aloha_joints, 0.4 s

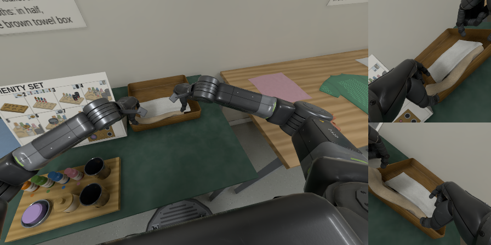R joints 61 40 -68 110 35 -64 57, 522 -88 136, 15 16 -98, 96 23 18, 37, tips 15 11 124, 15 83 125, 6 44 74, -10 40 66, -21 39 60. L joints 55 40 -64 116 28 -72 59, 497 100 127, 17 -9 -98, -96 19 -19, 38, tips 15 -10 124, 15 -83 125, 7 -43 74, -10 -40 66, -21 -39 60. Torso joints 331. Base. Head -12 52. Camera 74 -16 595, 59 -13 -80, -21 -98 0
[0.959, 0.696, -1.122, 2.022, 0.482, -1.265, 1.031, 0.39, 0.015, -0.010, 0.124, 0.015, -0.083, 0.125, 0.007, -0.043, 0.074, -0.010, -0.040, 0.066, -0.021, -0.039, 0.060, 1.063, 0.693, -1.188, 1.914, 0.608, -1.121, 1.003, 0.39, 0.015, 0.011, 0.124, 0.015, 0.083, 0.125, 0.006, 0.044, 0.074, -0.010, 0.040, 0.066, -0.021, 0.039, 0.060, 0.331, 0.000, 0.000, 0.000, -0.210, 0.909]

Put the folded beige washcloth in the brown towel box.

[0.938, 0.702, -1.143, 2.022, 0.435, -1.223, 1.059, 0.39, 0.015, -0.010, 0.124, 0.015, -0.083, 0.125, 0.007, -0.043, 0.073, -0.010, -0.040, 0.065, -0.022, -0.039, 0.059, 1.031, 0.698, -1.190, 1.903, 0.570, -1.060, 1.005, 0.39, 0.015, 0.011, 0.124, 0.015, 0.083, 0.125, 0.006, 0.044, 0.074, -0.010, 0.040, 0.066, -0.021, 0.039, 0.059, 0.333, 0.000, 0.000, 0.000, -0.209, 0.908]
